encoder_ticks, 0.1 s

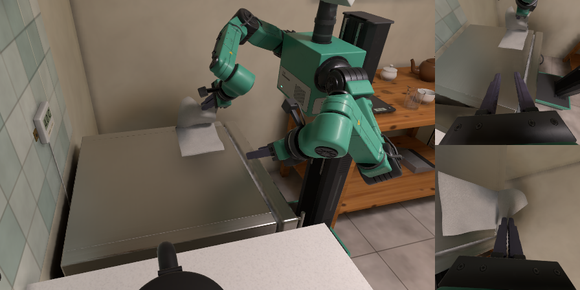R joints 116 -14 -115 62 -87 112 57, 440 -10 129, 27 -71 -66, -1 -68 73, 3. L joints 1 56 42 109 115 -108 135, 389 336 163, 27 -74 -62, -94 -34 0, 30. Torso joints 692. Camera 657 911 598, -23 -80 -55, -96 26 2
3373,1891,741,2758,1058,3323,2692,3,2058,2690,2530,3293,3354,815,3582,30,692

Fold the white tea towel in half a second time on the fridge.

3351,1857,751,2710,1075,3280,2707,0,2058,2689,2529,3294,3353,816,3582,30,692
